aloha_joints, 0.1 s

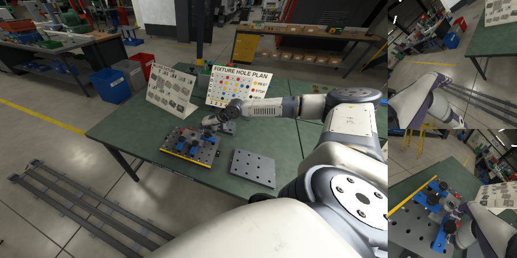R joints 89 75 -113 107 89 -32 -10, 503 -325 954, -1 -1 -100, 77 63 -1, 27, tips 13 26 124, 24 68 125, 6 66 124, -10 41 57, -22 42 51. L joints -7 75 45 119 80 -95 18, 412 463 1216, 0 0 -100, -100 0 0, 96, tips 15 12 123, 21 -106 124, 4 -106 125, -13 -107 122, -28 -104 102. Torso joints 781. Base. Head -28 47. Camera 121 -38 1493, 61 -32 -73, -47 -88 0
[-0.120, 1.304, 0.780, 2.072, 1.401, -1.660, 0.307, 1.00, 0.015, 0.012, 0.123, 0.021, -0.106, 0.124, 0.004, -0.106, 0.125, -0.013, -0.107, 0.122, -0.028, -0.104, 0.102, 1.560, 1.306, -1.966, 1.870, 1.550, -0.556, -0.170, 0.28, 0.013, 0.026, 0.124, 0.024, 0.068, 0.125, 0.006, 0.066, 0.124, -0.010, 0.041, 0.057, -0.022, 0.042, 0.051, 0.781, 0.000, 0.000, 0.000, -0.485, 0.813]

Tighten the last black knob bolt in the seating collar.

[-0.118, 1.306, 0.781, 2.067, 1.404, -1.660, 0.304, 1.00, 0.015, 0.012, 0.123, 0.021, -0.106, 0.124, 0.004, -0.106, 0.125, -0.013, -0.107, 0.122, -0.028, -0.104, 0.102, 1.600, 1.310, -2.020, 1.974, 1.096, -0.591, 0.491, 0.12, 0.020, 0.049, 0.117, 0.023, 0.057, 0.122, 0.006, 0.058, 0.121, -0.011, 0.042, 0.056, -0.021, 0.041, 0.051, 0.780, 0.000, 0.000, 0.000, -0.484, 0.813]
